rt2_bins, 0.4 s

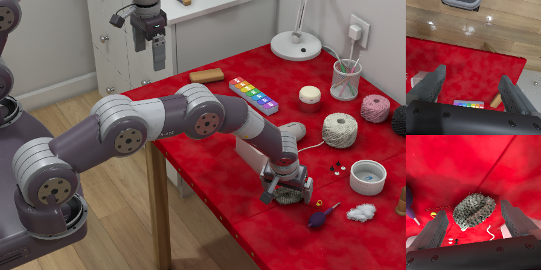R 648 -182 777, 31 22 -92, -59 81 -1, 94. L 464 182 1043, 0 0 -100, 0 100 0, 94. Camera -157 -1131 1958, 39 67 -63, 86 -51 -1

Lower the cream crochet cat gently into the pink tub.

0 129 128 127 128 128 128 0 128 128 128 128 128 128 0
